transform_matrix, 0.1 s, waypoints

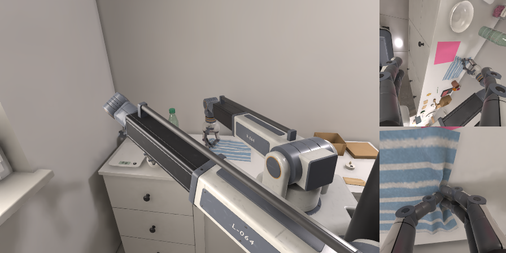R 342 -693 818, 1 -1 -100, 99 -11 1, 0, tips 0 -9 146, 12 5 147, -12 3 147. L 521 -326 1039, -21 -52 -83, 23 -85 47, 126, tips 0 75 145, 12 -74 147, -12 -74 147. Camera 242 363 1478, 18 -87 -46, -98 -18 -5
right matrix: 0.110 0.994 0.006 0.342 0.994 -0.110 -0.007 -0.693 -0.007 0.007 -1.000 0.818; gripper: 0.000; thumb: 0.000 -0.009 0.146; index: 0.012 0.005 0.147; middle: -0.012 0.003 0.147
left matrix: 0.952 0.228 -0.206 0.521 0.092 -0.851 -0.517 -0.326 -0.293 0.473 -0.831 1.039; gripper: 0.126; thumb: 0.000 0.075 0.145; index: 0.012 -0.074 0.147; middle: -0.012 -0.074 0.147

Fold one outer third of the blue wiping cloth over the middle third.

right matrix: 0.117 0.993 0.006 0.342 0.993 -0.117 -0.007 -0.693 -0.007 0.007 -1.000 0.815; thumb: 0.000 0.002 0.141; index: 0.012 -0.002 0.143; middle: -0.012 -0.004 0.143
left matrix: 0.952 0.228 -0.206 0.521 0.092 -0.851 -0.516 -0.326 -0.293 0.472 -0.831 1.039
